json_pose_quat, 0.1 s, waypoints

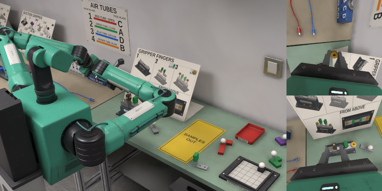R 543 180 168, 61 7 -79, 11 -99 0, 34. L 530 394 184, 56 17 -81, 83 -6 56, 24. Base. Camera -463 -1254 1128, 54 68 -50, 76 -64 -6
{"right": {"position": [0.543, 0.180, 0.168], "rotation": [0.016, -0.944, -0.053, -0.324], "gripper": 0.034}, "left": {"position": [0.530, 0.394, 0.184], "rotation": [0.142, 0.674, 0.672, 0.273], "gripper": 0.024}, "base": [0.000, 0.000, 0.000]}

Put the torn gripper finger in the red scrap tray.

{"right": {"position": [0.557, 0.181, 0.148], "rotation": [0.019, -0.944, -0.059, -0.323]}, "left": {"position": [0.530, 0.393, 0.185], "rotation": [0.141, 0.673, 0.675, 0.270], "gripper": 0.000}, "base": [0.000, 0.001, 0.000]}
